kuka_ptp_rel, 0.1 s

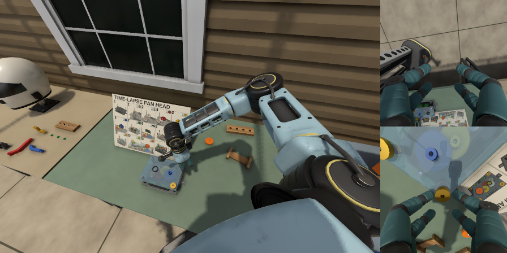R joints 89 39 -118 110 -103 71 -101, 398 -165 89, -1 -13 -99, 100 -7 0, 29, tips 19 -22 131, 19 22 131, -19 23 131, -19 -23 131. L joints 95 120 -67 126 -75 113 44, 236 472 371, 0 0 -100, 82 57 0, 40, tips 19 28 131, 19 -28 131, -19 -28 131, -19 27 131. Torso joints 797. Base. Head -30 48. Camera 121 -38 675, 58 -34 -74, -50 -87 0

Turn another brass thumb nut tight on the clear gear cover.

R: PTP_REL {A1 0.89, A2 -0.32, A3 -1.03, A4 0.05, A5 0.10, A6 -0.88, A7 -3.25}
R: GRIP(18.7)
L: GRIP(40.4)
